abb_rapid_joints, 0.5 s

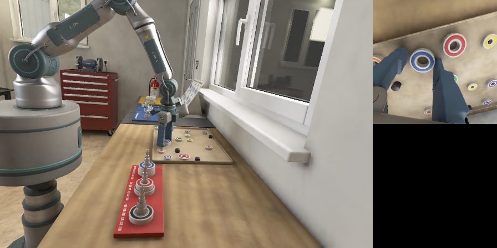R joints 23 45 109 12 24 19, 526 -188 819, 8 6 -100, 80 60 10, 58. Torso joints 200. Base. Camera 116 -991 1156, 51 81 -27, 86 -51 9
MoveAbsJ [23.1,44.7,109.0,12.3,23.7,18.8], vmax, fine, tool0;
g_MoveTo 58.5;
Set_torso [200.1];
Set_base [0.0,0.0,0.0];

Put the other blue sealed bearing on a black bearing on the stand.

MoveAbsJ [23.0,45.0,109.0,12.3,23.6,19.2], vmax, fine, tool0;
g_MoveTo 18.5;
Set_base [0.0,-0.2,0.0];
